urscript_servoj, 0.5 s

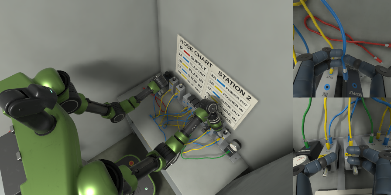R joints -10 36 71 -42 -106 -91, 684 -187 175, 9 0 -100, 0 100 0, 18, tips 0 -18 130, 12 16 131, -12 17 131. L joints 0 21 83 -38 -103 -84, 603 279 85, 12 -3 -99, -22 97 -6, 0, tips 0 11 130, 12 -6 131, -12 -6 131. Torso joints 688. Base. Camera 212 -380 1277, 22 48 -85, 83 -54 -10
servoj([-0.1773, 0.6364, 1.2469, -0.7367, -1.8525, -1.5865]) # right
rq_move(219) # right
set_thumb([0.000, -0.018, 0.130]) # right
set_index([0.012, 0.016, 0.131]) # right
set_middle([-0.012, 0.017, 0.131]) # right
servoj([-0.0060, 0.3594, 1.4405, -0.6654, -1.8053, -1.4610]) # left
rq_move(255) # left
set_thumb([0.000, 0.011, 0.130]) # left
set_index([0.012, -0.006, 0.131]) # left
set_middle([-0.012, -0.006, 0.131]) # left
set_torso([0.688])
set_base([0.000, 0.000, 0.0000])

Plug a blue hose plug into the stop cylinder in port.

rq_move(220) # right
set_thumb([0.000, -0.019, 0.130]) # right
set_index([0.012, 0.017, 0.131]) # right
set_middle([-0.012, 0.016, 0.130]) # right
servoj([-0.0336, 0.3496, 1.4545, -0.6837, -1.6466, -1.6714]) # left
set_thumb([0.000, 0.002, 0.125]) # left
set_index([0.012, 0.000, 0.127]) # left
set_middle([-0.012, 0.000, 0.128]) # left
set_base([0.000, 0.000, -0.0001])
